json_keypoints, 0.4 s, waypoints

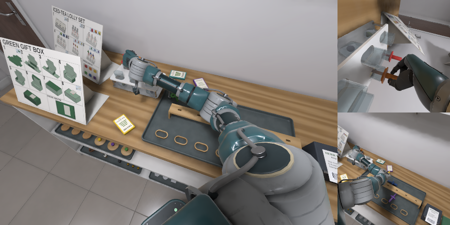R 739 -285 1009, 53 -71 -47, 81 58 3, 6, tips 15 30 125, 17 57 126, 7 45 64, -10 43 57, -22 41 51. Base. Head -34 54. Camera 114 -45 1479, 48 -33 -82, -57 -82 0
{"arm": {"points": [676.2, -199.9, 1065.5, 728.7, -292.7, 1009.0, 749.7, -277.7, 1009.8], "thumb": [14.9, 30.0, 124.6], "index": [16.6, 57.3, 126.1], "middle": [6.7, 44.5, 63.5], "ring": [-10.1, 43.1, 56.8], "little": [-21.7, 41.4, 51.4]}, "base": [0.0, 0.0, 0.000], "head": [-0.601, 0.950]}

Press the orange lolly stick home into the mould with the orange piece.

{"arm": {"points": [675.6, -201.8, 1066.2, 731.9, -292.2, 1010.0, 748.1, -280.5, 1010.8], "thumb": [16.6, 40.5, 121.8], "index": [17.8, 47.9, 122.9], "middle": [6.7, 44.4, 63.6], "ring": [-10.4, 42.6, 55.9], "little": [-22.0, 41.4, 51.6]}}
